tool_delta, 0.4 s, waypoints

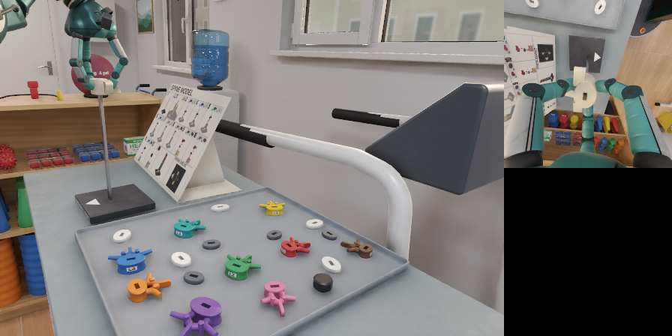R -337 70 777, 1 100 1, -98 1 -22, 37, tips 0 -30 151, 18 10 152, -26 15 152. Base. Camera 1231, 1 31 95, 100 -4 0

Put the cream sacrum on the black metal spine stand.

R500500507500500500485t500512495i489488494m512489495 B500500500
